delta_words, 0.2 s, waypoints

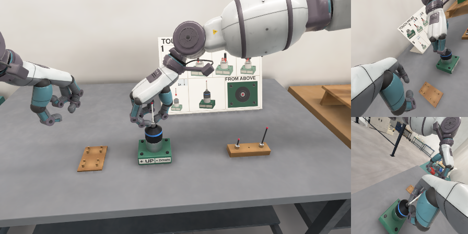R -66 374 487, -4 100 -1, -92 -4 -39, 0, tips 18 44 132, 27 68 135, 9 56 79. L -289 329 460, 0 100 0, -34 0 -94, 13, tips 24 -35 133, 26 -82 136, 9 -55 93. Camera 1343, 1 58 81, 100 -1 0

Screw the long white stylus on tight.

R right 2 near 2 tipaway 0t501499500i502501500m500500500 L right 1 up 1 near 1t500501500m499500500
